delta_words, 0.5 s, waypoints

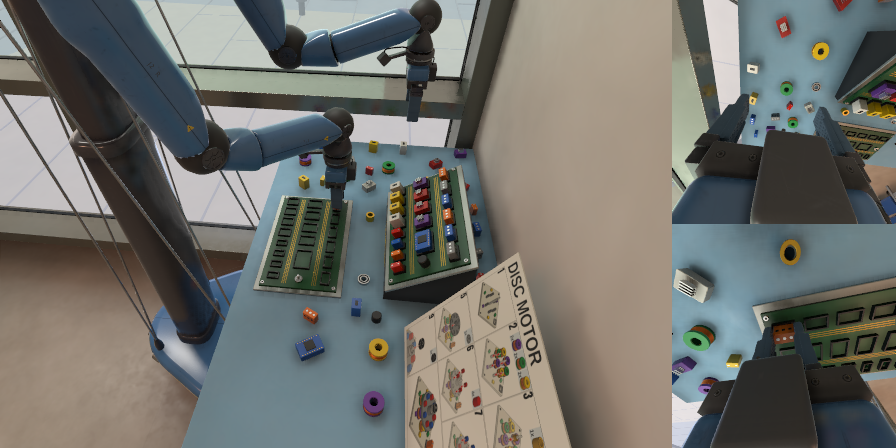R 1 719 793, 0 100 -1, -12 -1 -99, 29. L 200 554 976, 0 100 0, -10 0 -99, 94. Base. Camera 761, 0 72 70, 100 0 0

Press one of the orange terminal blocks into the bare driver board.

R left 1 down 7 close 29 L right 0 B500500500
